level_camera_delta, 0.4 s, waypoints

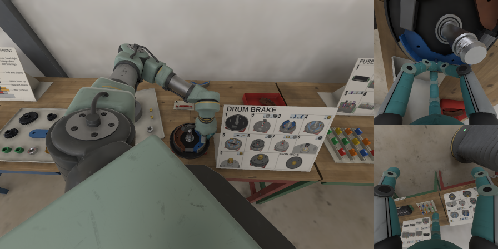R 522 219 -148, 0 100 0, -67 0 74, 142, tips 0 -82 147, 71 41 147, -71 41 147. L 82 598 362, 6 100 4, -72 2 69, 2, tips 0 8 144, 6 1 140, -9 -11 146. Base. Head 48 54. Camera 677, 0 81 59, 100 0 0

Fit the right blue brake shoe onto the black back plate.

R500500500500500500500 L496501499502528502521t500512501i515490505m490498500 B500500500
